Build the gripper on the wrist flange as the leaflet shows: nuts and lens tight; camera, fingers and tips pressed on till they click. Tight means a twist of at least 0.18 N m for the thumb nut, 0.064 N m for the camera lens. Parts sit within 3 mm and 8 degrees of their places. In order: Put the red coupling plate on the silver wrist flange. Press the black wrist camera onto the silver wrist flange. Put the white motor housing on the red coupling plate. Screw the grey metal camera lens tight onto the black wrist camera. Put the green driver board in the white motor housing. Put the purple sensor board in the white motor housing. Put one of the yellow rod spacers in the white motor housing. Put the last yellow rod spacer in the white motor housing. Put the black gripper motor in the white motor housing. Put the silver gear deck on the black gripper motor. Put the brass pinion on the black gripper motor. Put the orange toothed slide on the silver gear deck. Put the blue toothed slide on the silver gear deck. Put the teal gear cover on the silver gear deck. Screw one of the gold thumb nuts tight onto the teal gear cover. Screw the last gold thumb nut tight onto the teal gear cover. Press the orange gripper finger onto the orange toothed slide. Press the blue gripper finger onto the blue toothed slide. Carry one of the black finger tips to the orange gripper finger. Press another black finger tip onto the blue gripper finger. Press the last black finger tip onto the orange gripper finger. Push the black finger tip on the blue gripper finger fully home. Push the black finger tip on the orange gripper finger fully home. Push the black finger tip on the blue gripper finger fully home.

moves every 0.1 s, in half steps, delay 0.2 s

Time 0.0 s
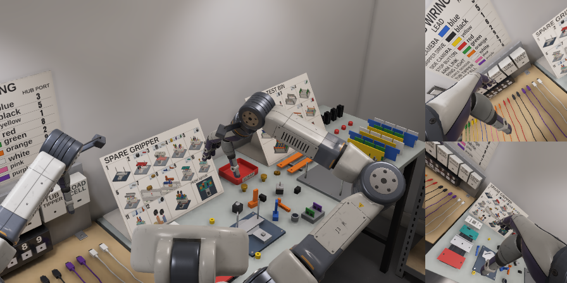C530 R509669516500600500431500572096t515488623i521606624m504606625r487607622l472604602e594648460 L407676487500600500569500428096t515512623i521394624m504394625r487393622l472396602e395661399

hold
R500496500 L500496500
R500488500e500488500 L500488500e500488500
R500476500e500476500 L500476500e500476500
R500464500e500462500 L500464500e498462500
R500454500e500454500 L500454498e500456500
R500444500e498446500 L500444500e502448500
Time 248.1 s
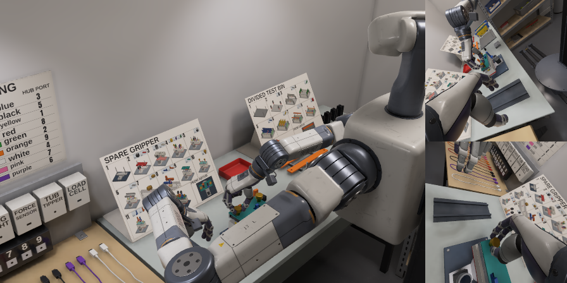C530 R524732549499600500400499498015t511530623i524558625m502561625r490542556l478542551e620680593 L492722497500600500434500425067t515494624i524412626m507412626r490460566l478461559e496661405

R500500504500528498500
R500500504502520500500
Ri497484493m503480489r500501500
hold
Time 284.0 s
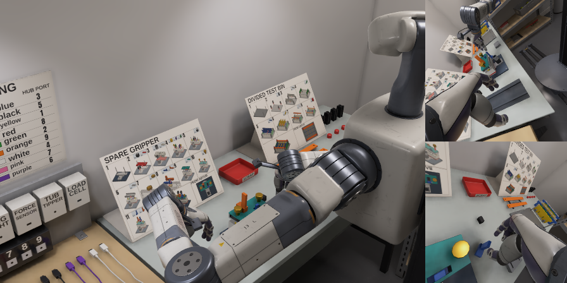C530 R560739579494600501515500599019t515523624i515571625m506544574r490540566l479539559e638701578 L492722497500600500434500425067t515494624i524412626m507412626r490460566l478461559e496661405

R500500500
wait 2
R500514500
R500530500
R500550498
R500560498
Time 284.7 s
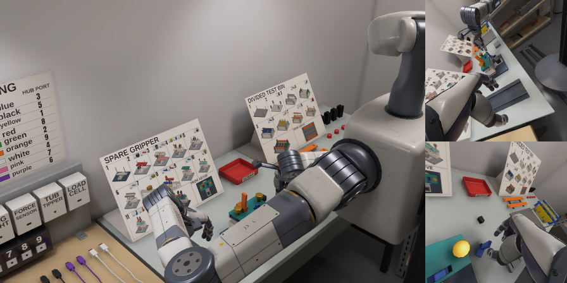C530 R560740579494600501515500599019t515523624i515571625m506544574r490540566l479539559e638701578 L492722497500600500434500425067t515494624i524412626m507412626r490460566l478461559e496661405

R500562498
R500552500e504504492
R500536500
R500522502
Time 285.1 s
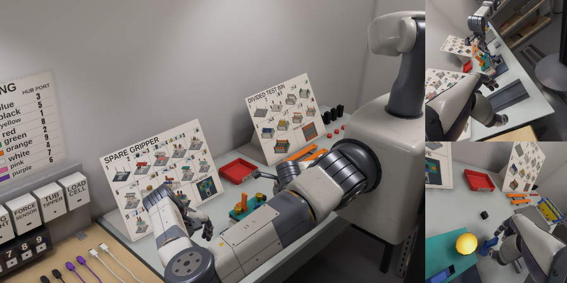C530 R560750579494600501515500599019t515523624i515571625m506544574r490540566l479539559e639704575 L492722497500600500434500425067t515494624i524412626m507412626r490460566l478461559e496661405

hold
hold
hold
Rt500504500i500496500
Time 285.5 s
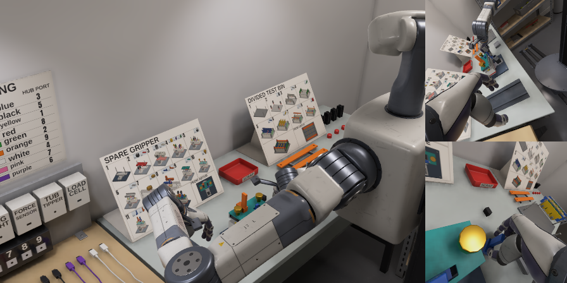C530 R560756579494600501515500599019t515523624i515571625m506544574r490540566l479539559e640704574 L492722497500600500434500425067t515494624i524412626m507412626r490460566l478461559e496661405

hold
Ri500496500
Rt500503500i500496500
Ri500496500
Rt499503500i500496500
Ri500495500
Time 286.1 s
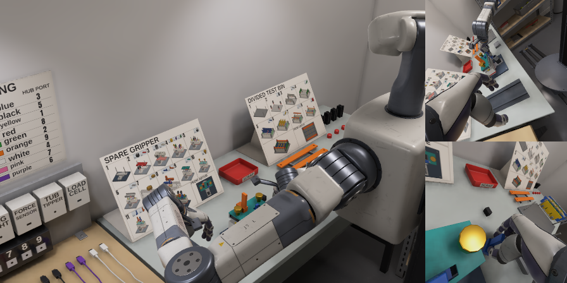C530 R560756579494600501515500599013t516527624i515566625m506544574r490540566l479539559e640704574 L492722497500600500434500425067t515494624i524412626m507412626r490460566l478461559e496661405

Rt499503500i500495500
Rt500503500i500495500
Rt500501501i500499500
Rt501507498i501491497m500500499r500500499l500500499
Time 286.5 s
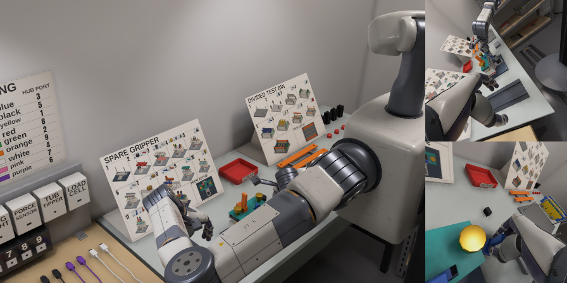C530 R560756579494600501515500599008t515529624i515561626m506544574r490540566l479539559e640704574 L492722497500600500434500425067t515494624i524412626m507412626r490460566l478461559e496661405

Rt502516495i503483493m500500497r500500497l500500498
R500498500t503523491i505477490l501500497
R500488500m500500497r500500497
R498472498t502523492i504478491m500500497r500500497l501501497
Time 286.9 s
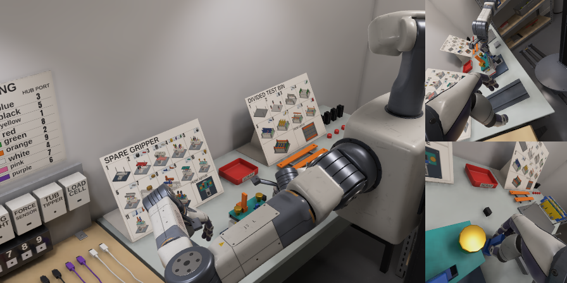C530 R560756579494600501515500599005t515531624i516559625m507544572r490540564l479539558e640704574 L492722497500600500434500425067t515494624i524412626m507412626r490460566l478461559e496661405

R494448496500494500500m500500497r500500497
R488426492500486500500m500500497r500500497l500500498
R480404487500476500500m500500497r500500497l500500498e483474531
R471388481500466500500t506522492i501478490m500500497l500500498e473466537
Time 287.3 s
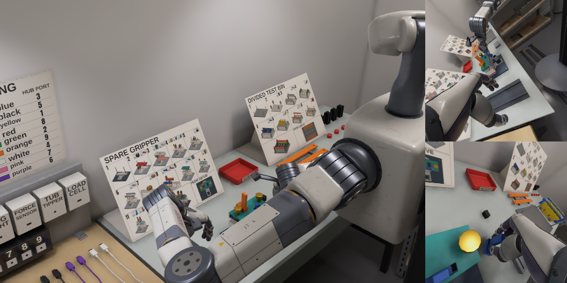C530 R559749578494600501512500599004t514532624i519558625m507544569r490540561l479540555e639703575 L492722497500600500434500425067t515494624i524412626m507412626r490460566l478461559e496661405

R461384475500456500500m500500497r500501497l500501498e465462539
R453392470500448500500e463460537
R445424464500436498500m500501497l500501499
R437456458500428498500r499501499l500501499
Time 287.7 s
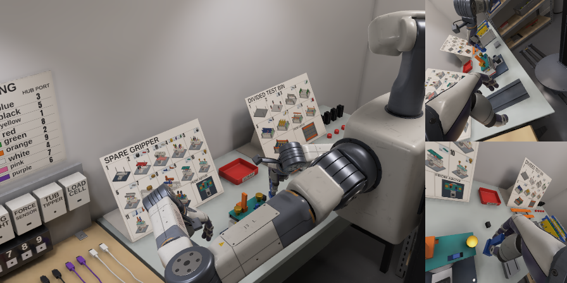C530 R553728574494600499489500599005t515531624i516558625m507544565r491541558l479540552e635698582 L492722497500600500434500425067t515494624i524412626m507412626r490460566l478461559e496661405

R437492458498426500500
R443512462498434500500
R459526473500450502500i504479491r500502499
R475530483500468502500
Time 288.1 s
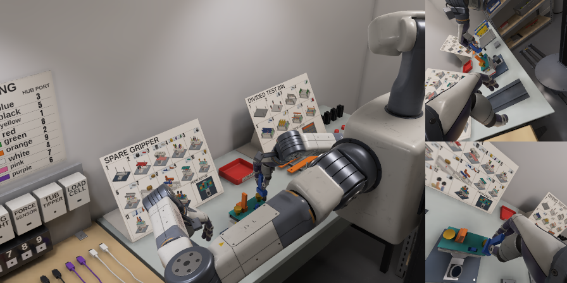C530 R542721567495600497446500584006t516531624i516558625m507545563r490542557l478541551e629692586 L492722497500600500434500425067t515494624i524412626m507412626r490460566l478461559e496661405

R488524492e504498504
R496516498
hold
hold
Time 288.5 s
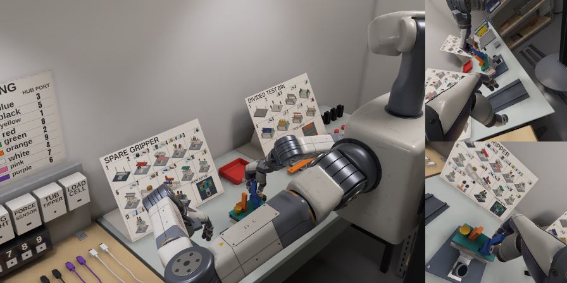C530 R537726564496600496431500572005t516531624i517558625m507545563r490543556l478541551e629691587 L492722497500600500434500425067t515494624i524412626m507412626r490460566l478461559e496661405

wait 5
R500504500
R500506500498502498500
R500510500498504498500
R500510500
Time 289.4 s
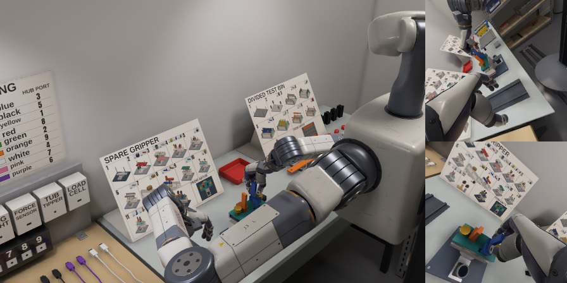C530 R537726564495600496431500573005t516531624i517558625m507545563r490543556l478541551e629690588 L492722497500600500434500425067t515494624i524412626m507412626r490460566l478461559e496661405

R500510500
R500508500
R500506500
hold
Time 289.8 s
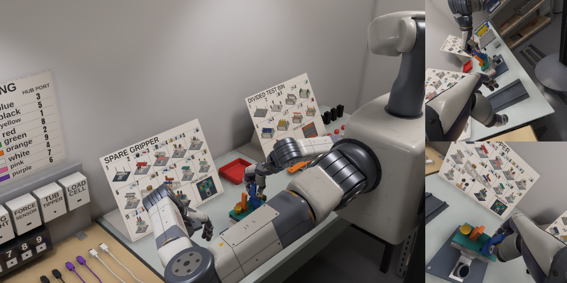C530 R537728564496600495432501574005t516531624i517558625m507545563r490543556l478541551e629691587 L492722497500600500434500425067t515494624i524412626m507412626r490460566l478461559e496661405

hold
hold
R500506500
R500510500
R500514500
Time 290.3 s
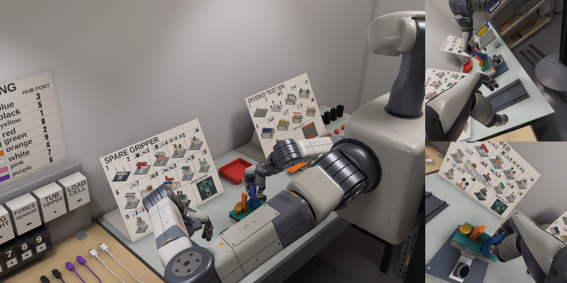C530 R537729564496600495432501574005t516531624i517558625m507545563r490543556l478541551e629691587 L492722497500600500434500425067t515494624i524412626m507412626r490460566l478461559e496661405

R500514500
R500514500
R500518500
R500520500
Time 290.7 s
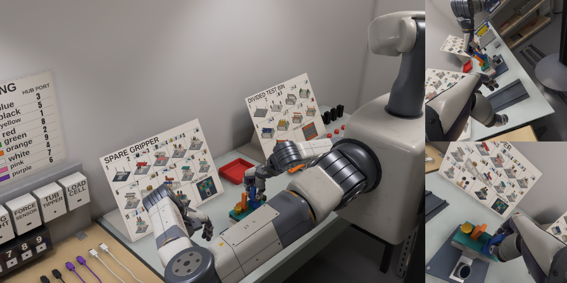C530 R537730564496600495432501574005t516531624i517558625m507545563r490543556l478541551e630692586 L492722497500600500434500425067t515494624i524412626m507412626r490460566l478461559e496661405

R500524502
R502524502
Rt502522492i503477490
R502518502
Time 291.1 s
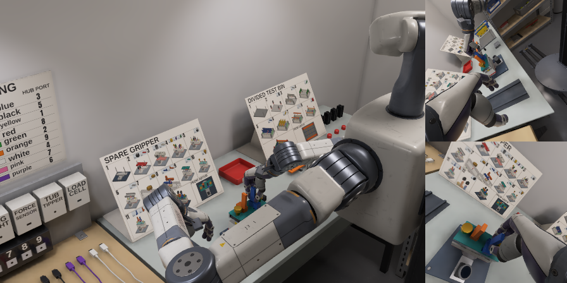C530 R537731564496600495432501574005t515532624i517559625m507545563r490543556l478541551e630692586 L492722497500600500434500425067t515494624i524412626m507412626r490460566l478461559e496661405

R500512502
R500506500
R500500500
R502496500
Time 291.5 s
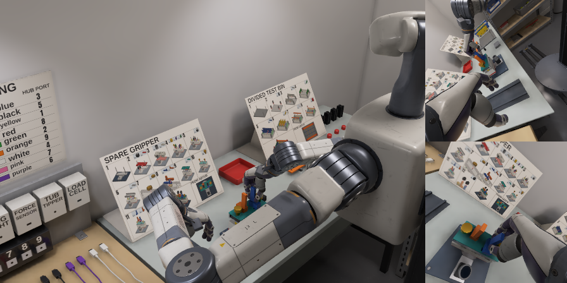C530 R537731564496600495432501574005t516532624i518559626m507545563r490543556l478541551e630692586 L492722497500600500434500425067t515494624i524412626m507412626r490460566l478461559e496661405

R502492500
hold
hold
hold
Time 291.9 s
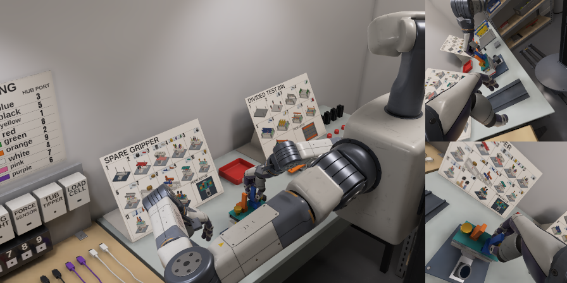C530 R537730564496600495433501574005t516532624i519559626m507545563r490543556l478541551e630692586 L492722497500600500434500425067t515494624i524412626m507412626r490460566l478461559e496661405

R500498500t501512497i500488496
R500500500t500501500i500501500
Rt500498500i500502500
R500496500t500496500i500504500
R500480500t500490500i500511500m500499503r500499502l500499502
R500462500t499487500i498514500m500499507r500500504l501497503
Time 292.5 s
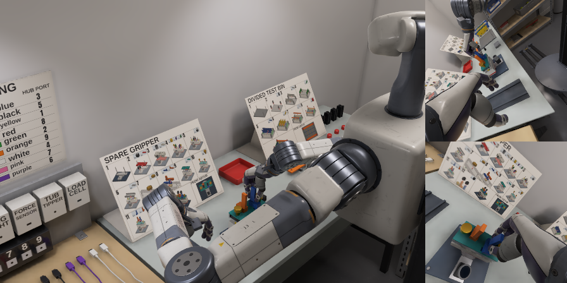C530 R537730564496600495432501574008t516530624i518561626m507545563r490543556l478541551e630692586 L492722497500600500434500425067t515494624i524412626m507412626r490460566l478461559e496661405

R500444500t500492500i498511500m500498507r500499504l500498505e484478513
R500434500t500497500i498505500m500499507r500497504l500499503
R500434504t500501500m500500505r500497504l500500502
R504448510i499500499r500499504l501500502
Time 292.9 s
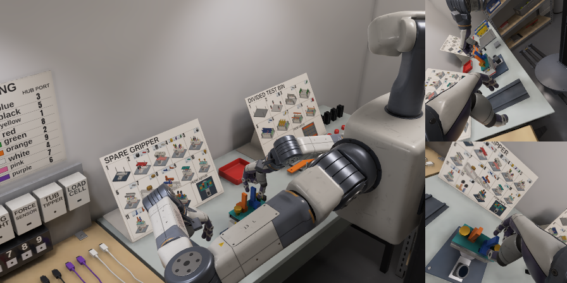C530 R537724564496600495432501574025t515519624i517573626m507543569r490543559l479539554e629691587 L492722497500600500434500425067t515494624i524412626m507412626r490460566l478461559e496661405

R511486532500496498500r500500504
R518528557502494498500i499500500m500500501r500500502
R525568579502492498500r500500502l500500502
R531590593504492498500e579494519
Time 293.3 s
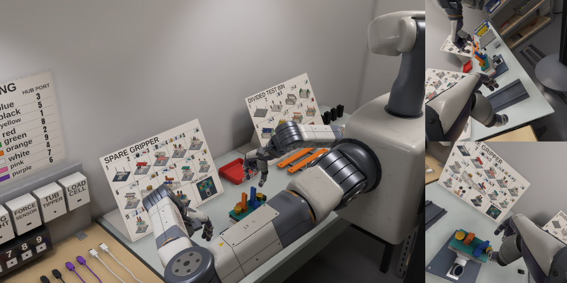C530 R538714566496600495432501573025t515519624i516574625m507543573r490540564l479539557e628687590 L492722497500600500434500425067t515494624i524412626m507412626r490460566l478461559e496661405

R533600597504490498500e578492517
R533602597504490498500l500500501e568492510
R533600595504490498500e556496504
R531596591504490498500e544496501
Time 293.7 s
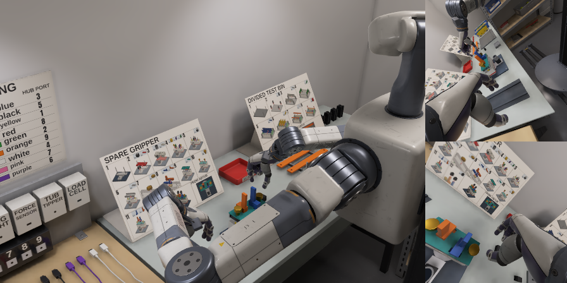C530 R543729582498600498428501569025t515519624i515575626m507543574r490540566l479539559e641686593 L492722497500600500434500425067t515494624i524412626m507412626r490460566l478461559e496661405

R526578575
R518556553502496500500
R509532526
R504516510
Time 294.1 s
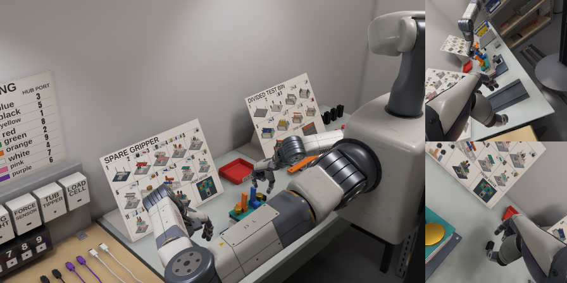C530 R549747599500600499424501565025t515519624i515575626m507543574r490540566l478539560e650685594 L492722497500600500434500425067t515494624i524412626m507412626r490460566l478461559e496661405

hold
hold
R498500500
R498500500500498500500
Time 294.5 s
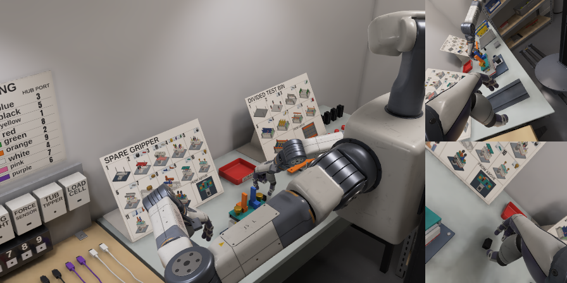C530 R550751603500600500423500564025t515519624i515575626m507543574r490540566l478539560e651685594 L492722497500600500434500425067t515494624i524412626m507412626r490460566l478461559e496661405

hold
R500500500
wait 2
R500510498
R500522498
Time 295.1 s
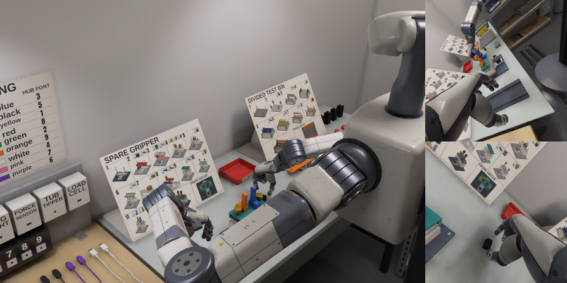C530 R550751603500600500423500564025t515519624i515575626m507543574r490540566l478539560e651685594 L492722497500600500434500425067t515494624i524412626m507412626r490460566l478461559e496661405

R500532498
R500532500
R500526500
R500516500
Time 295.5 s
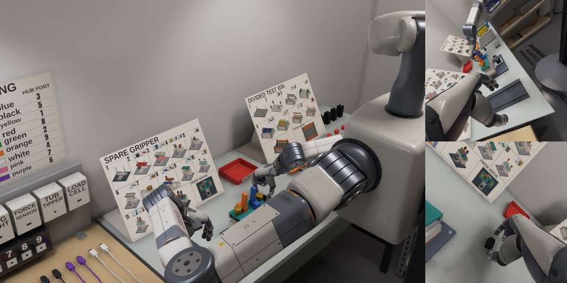C530 R550756603500600500423500564025t515519624i515575626m507543574r490540566l478539560e650687593 L492722497500600500434500425067t515494624i524412626m507412626r490460566l478461559e496661405

hold
R500502500
hold
hold
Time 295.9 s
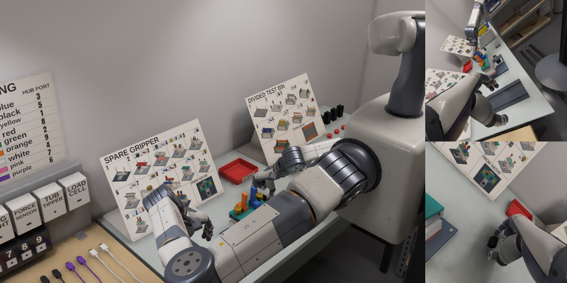C530 R550758603500600500423500564025t515519624i515575626m507543574r490540566l478539560e650688591 L492722497500600500434500425067t515494624i524412626m507412626r490460566l478461559e496661405

Rt500505500i500494500
hold
Ri500493500
Rt499504500i500493500
Rt499504500i500493500
Rt500504500i501493500
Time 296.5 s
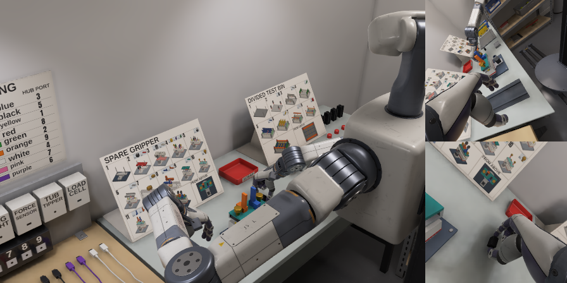C530 R550758603500600500423500564017t515524624i515568626m507543574r490540566l478539560e650688591 L492722497500600500434500425067t515494624i524412626m507412626r490460566l478461559e496661405

Rt500504500i501493500
Rt501512497i502486496m500500499r500500499l501500499
Rt502525492i504475489m500500497r500500497l501500497
Rt504535485i506467482
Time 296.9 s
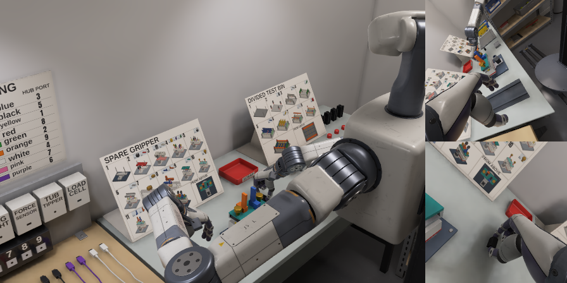C530 R550758603500600500423500564012t515526625i515563627m507543574r490540566l478539560e650688591 L492722497500600500434500425067t515494624i524412626m507412626r490460566l478461559e496661405

R500494500m500500497r500500497
R500480500t505536485i507467484m500500497r500500497l501501497
R496458494i506467483m500500497
R491440482500502500500m500500497r500500497e500482514
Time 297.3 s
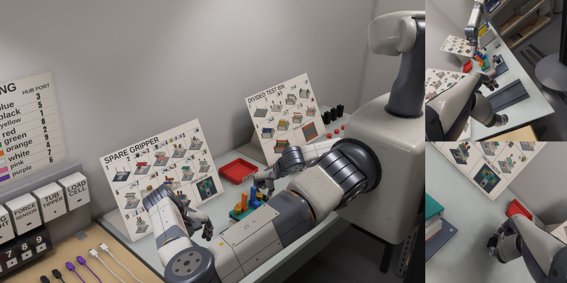C530 R550758603500600500423500564009t515528624i516561625m507543571r490540563l479539557e650688591 L492722497500600500434500425067t515494624i524412626m507412626r490460566l478461559e496661405

R483424461500504500500i507466483m500500497r500500497l500500498e488484514
R474412441500506500500e474490509
R466404425500506500500m500500497r500501497l500500498e460496503
R465402419500506500500e446498500
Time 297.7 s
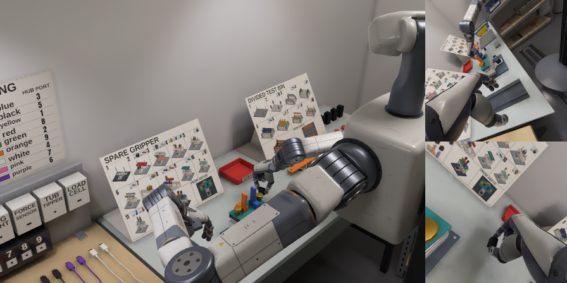C530 R548746598500600500424500565009t515529624i516561626m507544567r491540559l479540553e650685594 L492722497500600500434500425067t515494624i524412626m507412626r490460566l478461559e496661405

R465402419500506498500
R465404419500508498500m500501498r499501499l500501499
R463406419498508498500
R461412413498508500500
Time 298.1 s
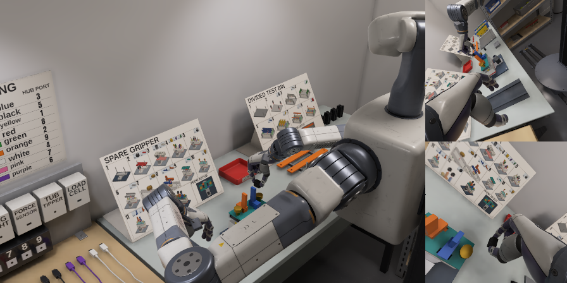C530 R541727583500600500427500568009t515529624i515561626m507544565r491541557l479540552e641685594 L492722497500600500434500425067t515494624i524412626m507412626r490460566l478461559e496661405

R459434409500506500500r500501499l500501499e403498471
R457466403500508498500e405504461
R463492413500508498500
R472508435
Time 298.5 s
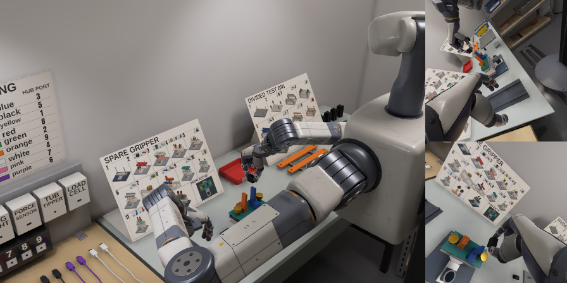C530 R534713567500600500430500572009t515529624i515561626m507545563r490542556l478541551e624685591 L492722497500600500434500425067t515494624i524412626m507412626r490460566l478461559e496661405

R485510464
R495510484
R500506496
R500504500
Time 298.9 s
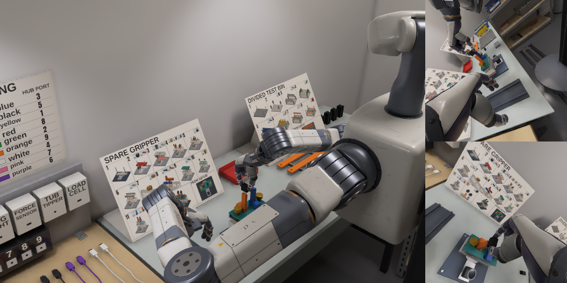C530 R529713555501600500433501574009t515529624i515561626m507545563r490542556l478542550e612687584 L492722497500600500434500425067t515494624i524412626m507412626r490460566l478461559e496661405

hold
hold
hold
hold
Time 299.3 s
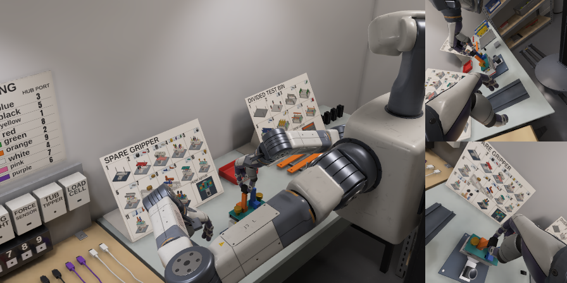C530 R529714555500600500432501574010t515528624i515561626m507545563r490542556l478542550e612687583 L492722497500600500434500425067t515494624i524412626m507412626r490460566l478461559e496661405

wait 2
R498504502500502500500
R498506502
R498510502
R500510500
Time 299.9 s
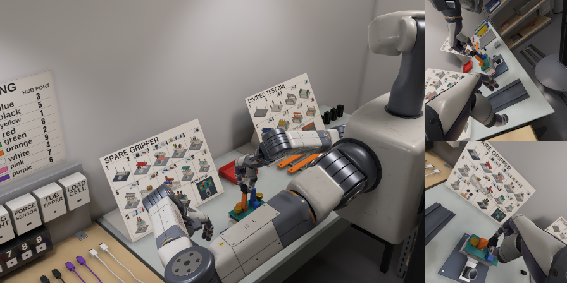C530 R529714555500600500433501574010t515528624i515561626m507545563r490542556l478542550e612687583 L492722497500600500434500425067t515494624i524412626m507412626r490460566l478461559e496661405

R500510500
R500508500
R500506500
hold
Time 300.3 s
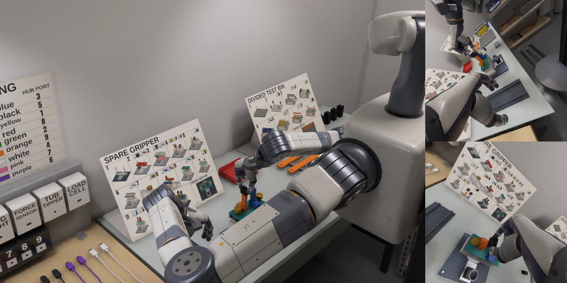C530 R529716555500600500433501574010t515528624i515561626m507545563r490542556l478542550e613688583 L492722497500600500434500425067t515494624i524412626m507412626r490460566l478461559e496661405

hold
hold
R500504500
R500508500
R500512500
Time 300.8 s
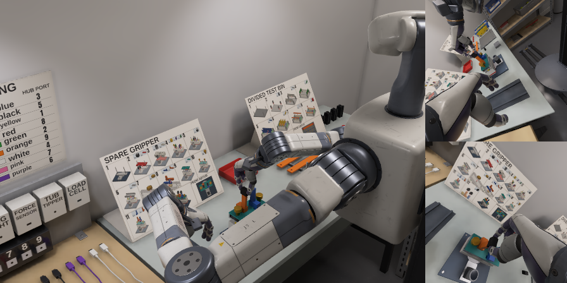C530 R529717555500600500433501574010t515528624i515561626m507545563r490542556l478542550e613688583 L492722497500600500434500425067t515494624i524412626m507412626r490460566l478461559e496661405

R500512500
hold
R502504502
hold
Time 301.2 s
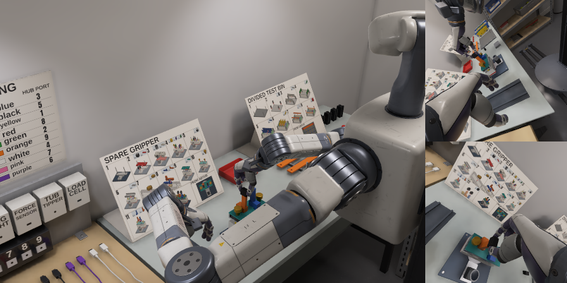C530 R529718555500600500433500574010t515528624i515561626m507545563r490542556l478542550e613689582 L492722497500600500434500425067t515494624i524412626m507412626r490460566l478461559e496661405

hold
hold
hold
hold
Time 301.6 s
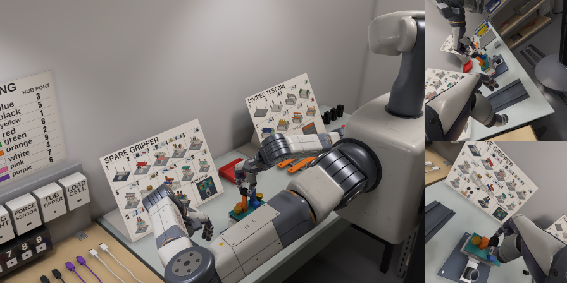C530 R529718556500600500433501574010t515528624i515561626m507545563r490542556l478542550e614689582 L492722497500600500434500425067t515494624i524412626m507412626r490460566l478461559e496661405

hold
hold
hold
hold
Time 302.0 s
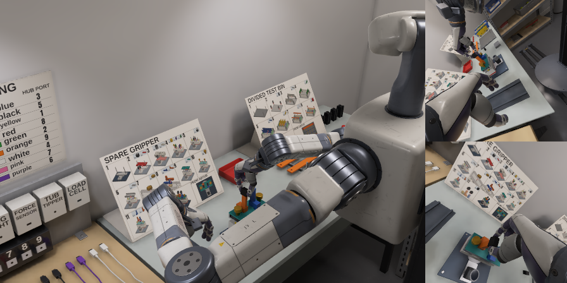C530 R529718556500600500433501574010t515528624i515561626m507545563r490542556l478542550e614689582 L492722497500600500434500425067t515494624i524412626m507412626r490460566l478461559e496661405

R498506500
R498508498
R500504500
R500498500
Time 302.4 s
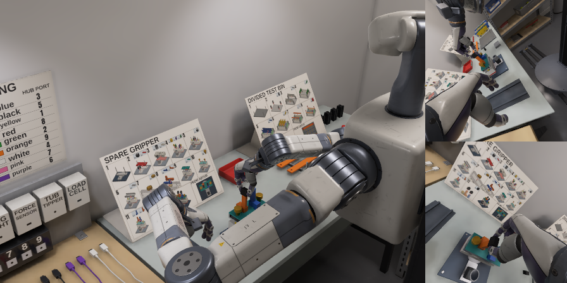C530 R529719556500600500433500574010t515528624i515561626m507545563r490542556l478542550e614689582 L492722497500600500434500425067t515494624i524412626m507412626r490460566l478461559e496661405

R500496502
hold
hold
hold
